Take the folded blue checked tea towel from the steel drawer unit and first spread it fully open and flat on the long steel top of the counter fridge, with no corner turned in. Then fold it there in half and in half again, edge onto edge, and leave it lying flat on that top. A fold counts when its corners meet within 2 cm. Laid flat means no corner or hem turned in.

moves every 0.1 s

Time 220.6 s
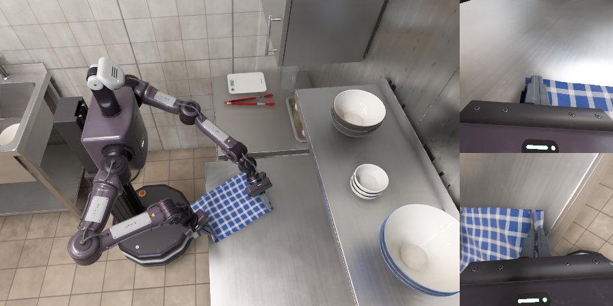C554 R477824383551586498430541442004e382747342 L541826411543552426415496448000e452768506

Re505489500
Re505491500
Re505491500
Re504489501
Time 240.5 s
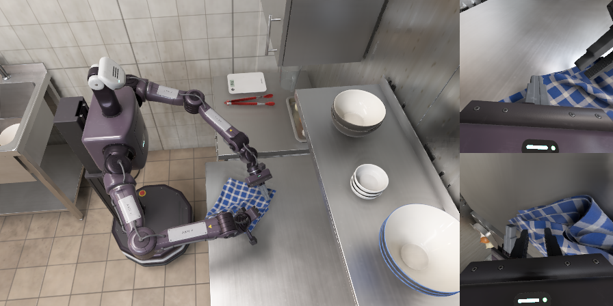C554 R524820406535572560426561471028e425760351 L540821419538553425411500455000e456764520

R515495527497490498500e533488517 L498498502
R514494522495490497500e528483518
R514491516494491497500e526482519
R514489512493492497500e524481520
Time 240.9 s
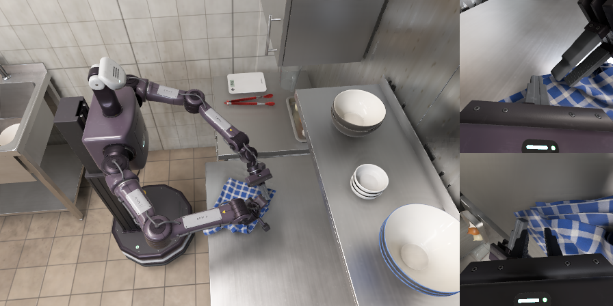C554 R531818416528575560434561456028e437753358 L540821419538553425411500455000e456763520

R514488508492493497500e523479519
R513488504491494497500e520479519
R510489501491495498500e517479518
R507492498491496499500e514479517
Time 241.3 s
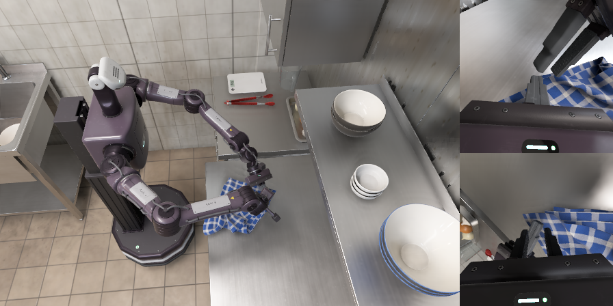C554 R538813418526581553442557442028e445743365 L540821419538553425411500455000e456763520

R506494496491498499500e512483517
R504495495491498500500e511486516
R502496494492499500500e509488514
R502496494493500500500e507489512
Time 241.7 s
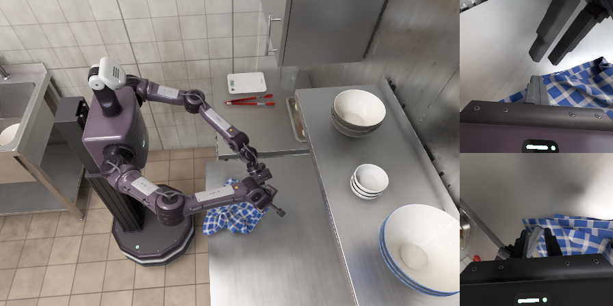C554 R540811415525587543444549433028e448736370 L540821419538553425411500455000e456764520

R501497494494500500500e507490512
R500497495495500500500
R500498496496500500500
R500498498497500500500
